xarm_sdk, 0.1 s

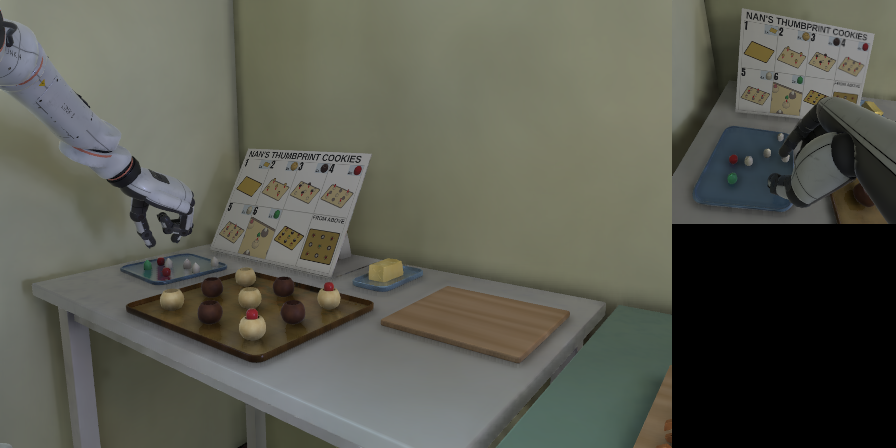R 639 388 95, 21 37 -90, 92 -39 6, 16, tips 21 40 177, 21 93 178, 9 62 106, -14 57 94, -31 56 85. Base. Camera -85 -568 343, 81 56 -19, 57 -82 -1
arm.set_servo_cartesian([638.5, 388.0, 95.1, 176.3, -25.2, 68.8])
arm.set_gripper_position(99)
arm.move_thumb(21.1, 40.1, 176.6)
arm.move_index(21.4, 92.9, 177.9)
arm.move_middle(9.3, 61.7, 105.6)
arm.move_ring(-14.2, 57.2, 93.8)
arm.move_little(-30.5, 55.7, 84.5)
base.move(0.0, 0.0, 0.0)

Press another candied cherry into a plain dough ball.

arm.set_servo_cartesian([638.0, 387.7, 98.2, 175.3, -20.6, 76.6])
arm.set_gripper_position(100)
arm.move_thumb(20.9, 39.9, 176.6)
arm.move_index(21.1, 93.1, 177.8)
arm.move_middle(9.2, 61.7, 105.7)
arm.move_ring(-14.1, 57.5, 94.3)
arm.move_little(-30.2, 55.9, 84.5)
base.move(0.1, 0.1, 0.0)
